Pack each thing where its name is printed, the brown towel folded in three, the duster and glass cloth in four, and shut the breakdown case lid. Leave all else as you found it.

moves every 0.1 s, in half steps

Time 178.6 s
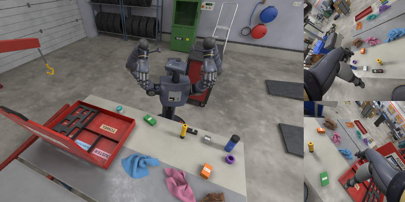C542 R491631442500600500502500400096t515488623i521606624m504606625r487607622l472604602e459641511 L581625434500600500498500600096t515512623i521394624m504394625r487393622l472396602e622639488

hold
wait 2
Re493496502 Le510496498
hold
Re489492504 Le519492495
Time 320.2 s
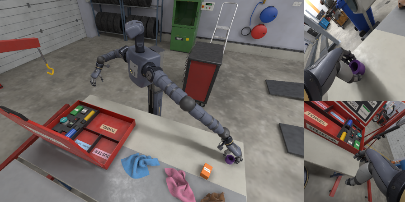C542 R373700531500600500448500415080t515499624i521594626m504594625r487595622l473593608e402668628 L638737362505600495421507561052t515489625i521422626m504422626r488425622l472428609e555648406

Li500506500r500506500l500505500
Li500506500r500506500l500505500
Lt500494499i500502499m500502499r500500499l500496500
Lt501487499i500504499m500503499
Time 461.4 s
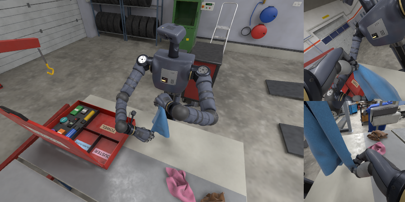C542 R500698389543571556579500439000t515541623i521556625m504555625r487553622l472555609e445678451 L516642398480587546536550421000t513458625i522453624m503447629r487453622l473451609e587658387

Rt502516494i499491497m500495498
Rt502516494
Ri499490496
Rt502516493
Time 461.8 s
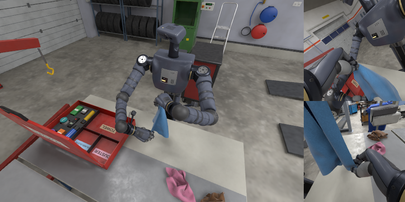C542 R500698389543571556579500439000t515542624i521557625m504554624r487551622l472553609e445678451 L516642398480587546536550421000t513458625i522453624m503447629r487453622l473451609e587658387

hold
hold
hold
hold
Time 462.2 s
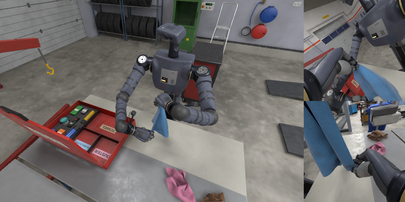C542 R500698389543571556579500439000t515542623i521557625m504554624r487551622l472553609e445678451 L516642398480587546536550421000t513458625i522453624m503447629r487453622l473451609e587658387

hold
hold
hold
hold
hold
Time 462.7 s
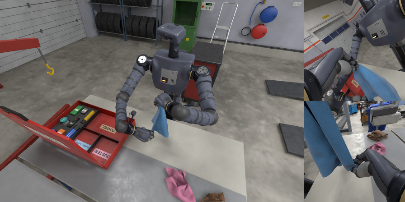C542 R500698389543571556579500439000t515542623i521557625m504554624r487551622l472553609e445678451 L516642398480587546536550421000t513458625i522453624m503447629r487453622l473451609e587658387

hold
hold
hold
hold
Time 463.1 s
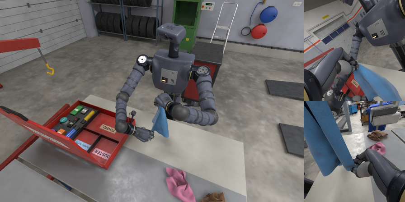C542 R500698389543571556579500439000t515542623i521557625m504554624r487551622l472553609e445678451 L516642398480587546536550421000t513458625i522453624m503447629r487453622l473451609e587658387

hold
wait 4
R498498499500502500500 L501500498
R496496499499504502500 L503500497500496500500
R493494499496506505500 L502502494498490499500
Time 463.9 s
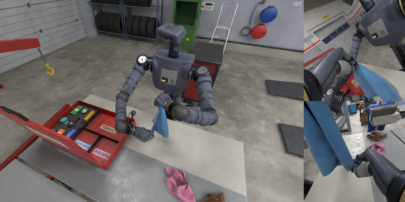C542 R500698389543571555579500438000t515542623i521557625m504554624r487551622l472553609e445678452 L516642398479587545537550422000t513458625i522453624m503447629r487453622l473451609e587658387

R490490500494510508500 L503502490498486499500
R486486499492514509500 L507502485497482500500
R483484496491516511500 L507504482496476499500
R481482495490518512500 L506506479497472497500
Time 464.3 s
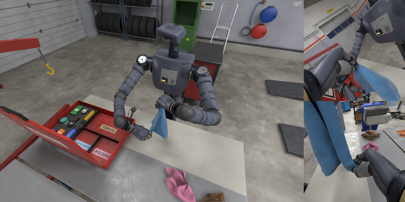C542 R497696388543577547572502431000t515542623i521557625m504554624r487551622l472553609e440678455 L517643395474588540548548427000t513458625i522453624m503447629r487453622l473451609e593659387

R478480495489520514500 L508506478497472497500
R478480495489522514500 L509508476494470498500
R478480495489522514500 L509506476494470498500
R480480496489520514500 L508506478497470497500
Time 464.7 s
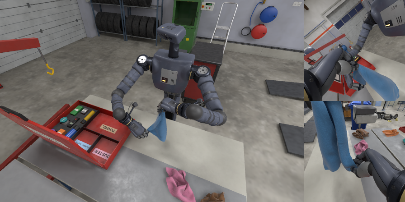C542 R492692386541585534560503420000t515542623i521557625m504554624r487551622l472553609e434677460 L519645389468590531564544438000t513458625i522453624m503447629r487453622l473451609e601660388

R479478494489520514500 L508506478497470497500
R479480494489522514500 L508508478496470499500
R478480495490522515500 L508506478494470498500e542496508
R480480496490520515500 L508506478495470496500
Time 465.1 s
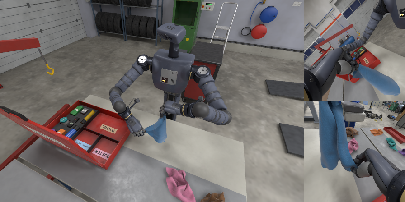C542 R487688384535591520546502411000t515542623i521557625m504554625r487551622l472553609e430675463 L520647384464591520578541453000t513458625i522453624m503447629r487453622l473451609e609660390

R481480495487520516500 L506506477497470497500
R481482495487522516500 L506508477496470499500
R481480495489522514500 L505508478494470498500m501511494
R483480496489520514500 L502508478495470496500
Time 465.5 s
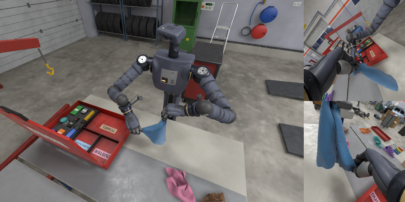C542 R482684383527596507531498405000t515542623i521557625m504554625r487551622l472553609e426672465 L521648378462592508587539470000t513458625i522453624m503447629r487453622l473451609e616660392

R481480498490520515500 L501510480497470497500
R483478496490520515500 L498512480496470499500
R485476496489520514500 L496514479494470498500i498507497
R484478497487522516500 L495514481495470496500
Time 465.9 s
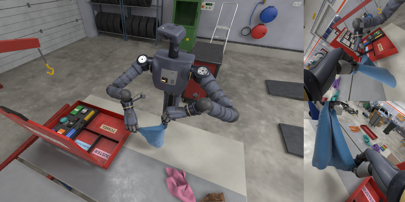C542 R478679382516599496516493402000t515543623i521557625m504554625r487551622l472553609e425670466 L521651373463593497593536490000t513458625i522454624m503447629r487453622l473451609e621659394

R484478497487522516500 L494514482497470497500
R486478499490520515500 L492514481496470499500
R486478499490520515500 L494516479494470498500
R485476496489522514500 L492516481495470496500
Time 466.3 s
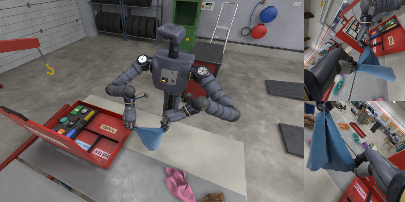C542 R474674381503599485502485401000t515543623i521557625m504554625r487551622l472553609e424668465 L519654368467593486593534510000t512458625i521453624m502447629r487453622l473451609e623659394

R485478496489522514500 L492516481495470496500
R487478497490520515500 L492516481494470498500
R485478496489520517500 L492514481494470498500
R487478497487520516500e504482485 L492516481497470497500
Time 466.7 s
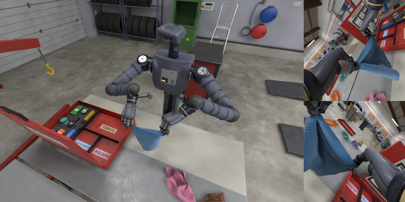C542 R470669379489597478488476404000t515543623i521557626m504554625r487550622l472553609e425665462 L518658363474593476590533530000t512458625i521453624m502447629r487453622l473451609e621660394

R487478497489522514500 L494514479497470497500
R484480497492520514500 L494514482494472498500
R487482497492518514500t502515494 L494512482494474498500
R490484497491514511500 L496512486497478497500
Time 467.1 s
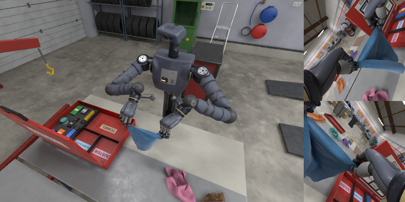C542 R467664379476593473476467408000t515543623i521557626m504554625r487550622l472553609e426662458 L517661359481593469582533547000t512458625i521454624m502446629r487453622l473451609e617661393

R493488499494512508500 L496508489497482497500
R493492499496508505500 L498504493498488499500
R496496499499504504500 L498502496498494499500
R497498500500502503500
